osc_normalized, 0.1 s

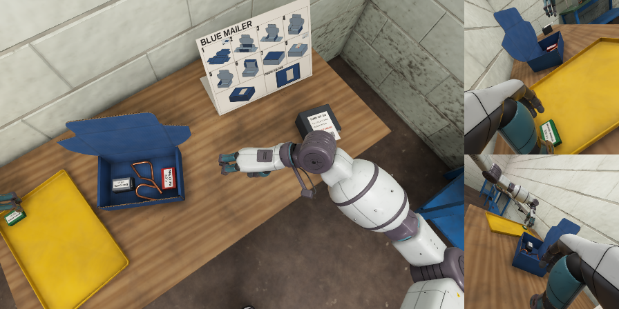R 607 -273 173, 18 29 -94, 47 81 34, 59, tips 21 18 153, 30 98 154, 6 98 154. L 817 463 65, 0 -1 -100, -24 97 -1, 62, tips 21 -17 153, 30 -99 155, 5 -99 155. Base. Camera 406 -161 978, 30 -13 -94, -41 -91 0

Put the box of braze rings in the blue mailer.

[0.000, 0.000, 0.000, 0.000, 0.000, 0.000, 0.01, 0.000, 0.000, 0.000, 0.000, 0.000, 0.000, 0.000, 0.000, 0.000, 0.002, 0.006, -0.001, 0.000, 0.000, 0.000, -0.05, 0.000, 0.000, 0.000, 0.000, 0.000, 0.000, 0.000, 0.000, 0.000, 0.000, 0.000, 0.000]
